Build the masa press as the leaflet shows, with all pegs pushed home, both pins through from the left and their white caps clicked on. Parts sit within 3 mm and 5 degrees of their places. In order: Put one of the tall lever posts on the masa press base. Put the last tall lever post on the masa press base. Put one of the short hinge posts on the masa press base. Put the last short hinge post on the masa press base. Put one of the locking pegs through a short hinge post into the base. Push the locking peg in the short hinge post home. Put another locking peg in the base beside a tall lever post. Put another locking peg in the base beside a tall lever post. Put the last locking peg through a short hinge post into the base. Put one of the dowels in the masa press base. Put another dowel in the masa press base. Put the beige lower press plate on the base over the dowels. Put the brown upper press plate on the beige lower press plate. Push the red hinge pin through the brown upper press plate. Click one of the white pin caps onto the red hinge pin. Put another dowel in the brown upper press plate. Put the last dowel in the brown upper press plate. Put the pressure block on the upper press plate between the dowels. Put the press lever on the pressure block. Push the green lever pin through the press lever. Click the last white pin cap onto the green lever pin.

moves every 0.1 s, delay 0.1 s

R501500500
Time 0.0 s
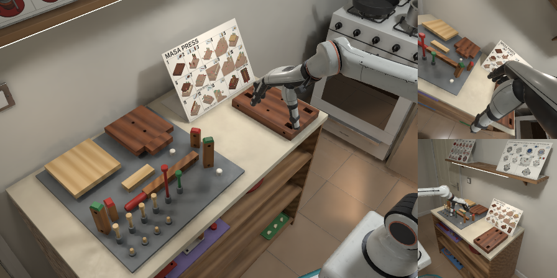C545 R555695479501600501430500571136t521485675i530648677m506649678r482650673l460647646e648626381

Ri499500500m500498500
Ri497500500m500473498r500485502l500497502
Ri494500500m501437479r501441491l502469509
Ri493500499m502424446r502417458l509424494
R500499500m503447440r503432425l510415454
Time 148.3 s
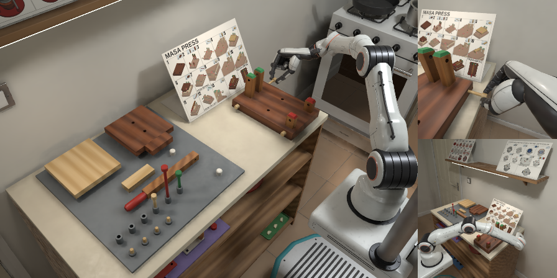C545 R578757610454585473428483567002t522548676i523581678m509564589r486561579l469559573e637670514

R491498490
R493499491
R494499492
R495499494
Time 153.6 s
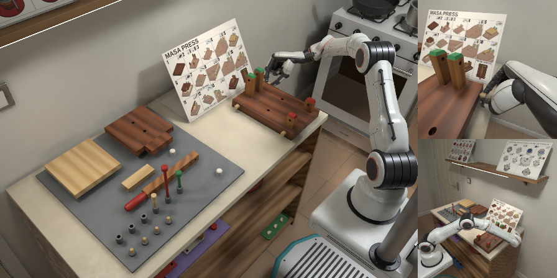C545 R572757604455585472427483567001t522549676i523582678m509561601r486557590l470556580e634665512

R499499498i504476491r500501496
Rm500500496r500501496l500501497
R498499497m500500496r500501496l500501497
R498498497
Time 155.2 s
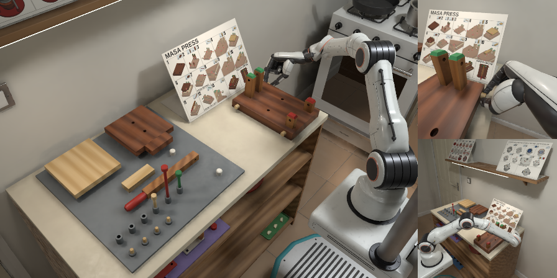C545 R571757603455585472427483567003t521549676i523581678m510564589r486560580l469559572e634665511

R501499500
R501499500
hold
hold
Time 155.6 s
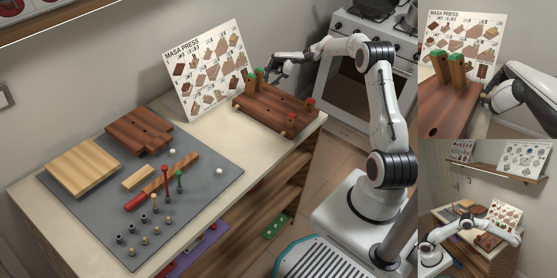C545 R572757603455585472427483567003t521549676i523581678m510564589r486560580l469559572e634665511

hold
hold
hold
R501499499
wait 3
R499499498
R498499498
R498499497
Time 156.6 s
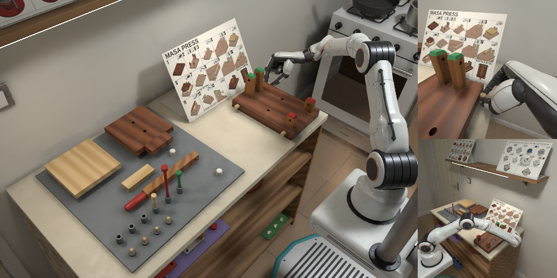C545 R572757603455585472427483567003t521549676i523581678m510564589r486560580l469559572e634665511

R498499497
hold
R499499498
hold
hold
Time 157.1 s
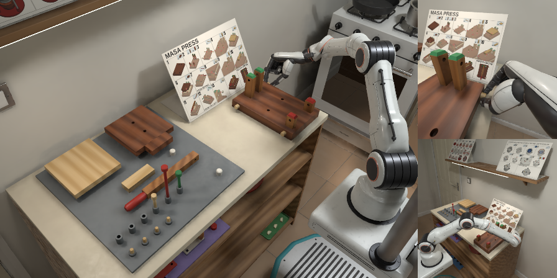C545 R571757603455585472427483567005t521547676i522582678m510564589r486560580l469559572e634665511

Rt502512496i502488496
Rt501500500i500499500
Rt500499500i500501500
Rt500499500i500502500
Rt500499500i500502500
Rt500498500i499502500
Rt501491500i499510500m500498506r500499502l501498504
Rt500492500m500499505r500497509l500498505
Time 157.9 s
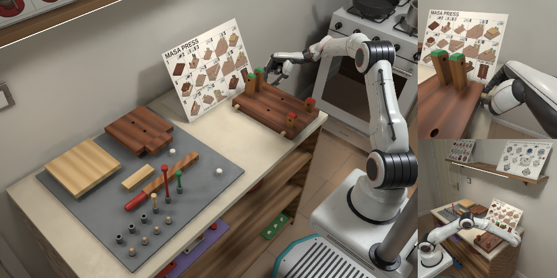C545 R571758603455585472427483566008t521545677i522585678m510564589r486560580l469559572e634665511

Rt500495500m499498511l501498508
Rm499500506r500499504l501499506
Rm499501506r500500503l500500504
Rt500501500m500500503r500500503l500500502
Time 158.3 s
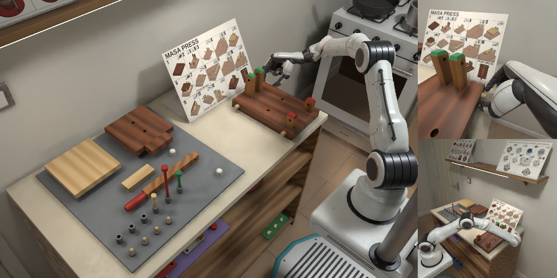C545 R571758603455585472427483566019t521538677i522594678m509562599r486558588l470556581e634665511

Rm500500503l500500503
Rm500500503r500500503
Rm500500503r500500503
Rm500500503l501499501
hold
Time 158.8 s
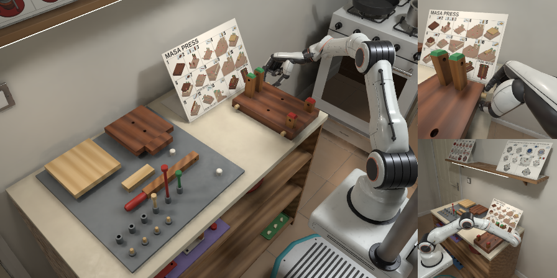C545 R571758603455585472427483567018t521539677i522594678m509562605r486557594l470555585e634665511

hold
R501497499
R502493501
R503487502
R502483501
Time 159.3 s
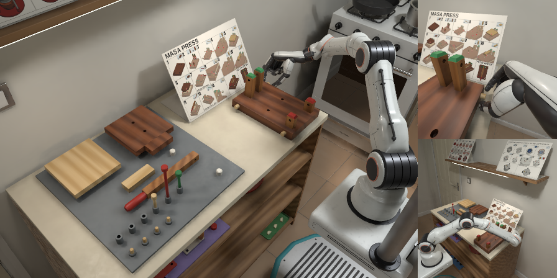C545 R572755603455585472427483567018t521539677i522594678m509562605r486557594l470555585e634664511

R501484500
hold
hold
R500499499
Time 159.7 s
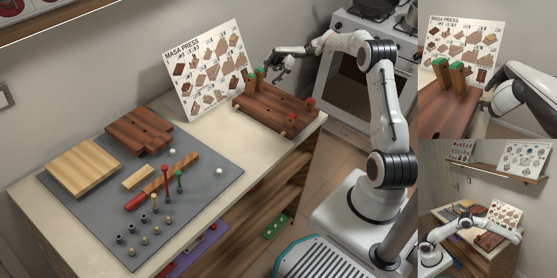C545 R572751604455585472427483567018t521539677i522594678m509562605r486557594l470555585e634663510

hold
R502494498
R505487497
R508475496
R509465496
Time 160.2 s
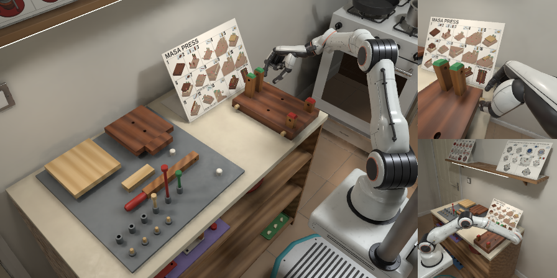C545 R573748603455585472427483567018t521539677i522594678m509562605r486557594l470555585e635660508

R508457492
R507456484501499498500
R503457475503498497500
R499462466504497495500
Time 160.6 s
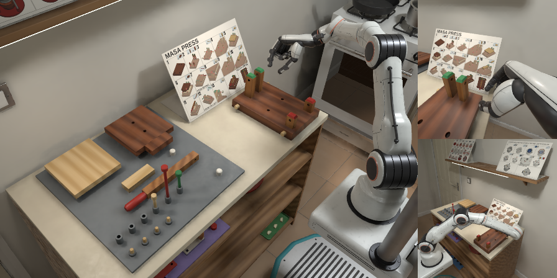C545 R577730599456586474427483566018t521539677i522594678m509562605r486557594l470555585e637649498

R496465460504497494500
R495465457504497494500
R493467457504496494500
R491470457505496493500
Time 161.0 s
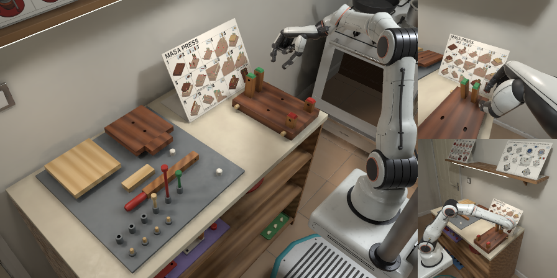C545 R576715583463591479424484563018t521539677i522594678m509562605r486557594l470555585e636635478

R485477457506495493500
R478484456507494492500
R472488456508494492500
R469489456509494492500
